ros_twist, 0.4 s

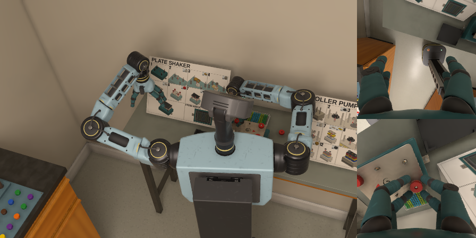R 488 -15 105, 0 0 -100, 61 79 0, 18, tips 19 -19 131, 19 16 130, -19 16 130, -19 -16 130. L 379 348 344, 0 0 -100, 0 -100 0, 112, tips 19 66 131, 19 -66 131, -19 -66 131, -19 66 131. Base. Camera -830 -96 1638, 64 17 -75, 12 -98 -12

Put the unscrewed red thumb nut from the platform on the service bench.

right_twist: {linear: {x: 0.000, y: -0.001, z: 0.001}, angular: {x: 0.00, y: 0.00, z: 0.00}}
right_gripper: {position: 0.039}
right_thumb: {thumb_x: 0.000, thumb_y: 0.000, thumb_z: 0.000}
right_index: {index_x: 0.000, index_y: 0.000, index_z: 0.000}
right_middle: {middle_x: 0.000, middle_y: 0.000, middle_z: 0.000}
right_ring: {ring_x: 0.000, ring_y: 0.000, ring_z: 0.000}
left_twist: {linear: {x: 0.000, y: 0.000, z: 0.000}, angular: {x: 0.00, y: 0.00, z: 0.00}}
left_gripper: {position: 0.112}
left_thumb: {thumb_x: 0.000, thumb_y: 0.000, thumb_z: 0.000}
left_index: {index_x: 0.000, index_y: 0.000, index_z: 0.000}
left_middle: {middle_x: 0.000, middle_y: 0.000, middle_z: 0.000}
left_ring: {ring_x: 0.000, ring_y: 0.000, ring_z: 0.000}
cmd_vel: {linear: {x: 0.000, y: 0.000}, angular: {z: 0.000}}
